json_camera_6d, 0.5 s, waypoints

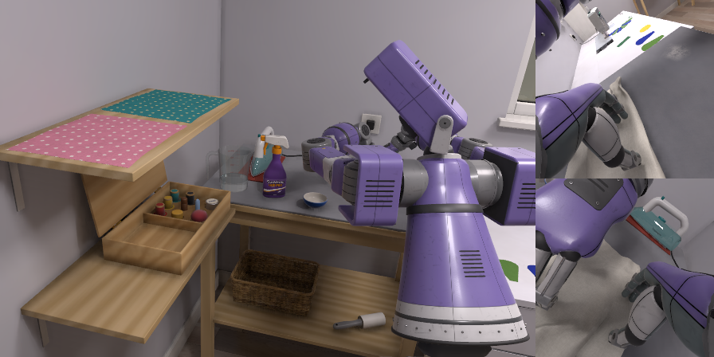R 432 -11 1732, -6 92 39, -98 -12 15, 57, tips 15 11 124, 21 83 126, 4 83 125, -12 84 121. L 409 35 1622, -6 92 40, -98 -13 15, 58, tips 15 -10 124, 21 -83 125, 4 -83 125, -13 -84 122. Base. Camera 676, 6 -92 -40
{"right": {"position": [0.432, -0.011, 1.732], "rotation": [-0.188, 0.375, -0.908, -0.981, -0.124, 0.152], "gripper": 0.057, "thumb": [0.015, 0.011, 0.124], "index": [0.021, 0.083, 0.126], "middle": [0.004, 0.083, 0.125], "ring": [-0.012, 0.084, 0.121]}, "left": {"position": [0.409, 0.035, 1.622], "rotation": [-0.188, 0.379, -0.906, -0.980, -0.132, 0.148], "gripper": 0.058, "thumb": [0.015, -0.010, 0.124], "index": [0.021, -0.083, 0.125], "middle": [0.004, -0.083, 0.125], "ring": [-0.013, -0.084, 0.122]}, "base": [0.000, 0.000, 0.000]}

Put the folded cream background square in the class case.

{"right": {"position": [0.431, -0.002, 1.736], "rotation": [-0.190, 0.376, -0.907, -0.980, -0.125, 0.153], "gripper": 0.057, "thumb": [0.015, 0.011, 0.124], "index": [0.021, 0.084, 0.125], "middle": [0.004, 0.083, 0.125], "ring": [-0.012, 0.084, 0.121]}, "left": {"position": [0.409, 0.045, 1.626], "rotation": [-0.183, 0.378, -0.907, -0.981, -0.129, 0.144], "gripper": 0.058, "thumb": [0.015, -0.010, 0.124], "index": [0.021, -0.083, 0.125], "middle": [0.004, -0.083, 0.125], "ring": [-0.012, -0.084, 0.122]}, "base": [0.000, 0.000, 0.000]}
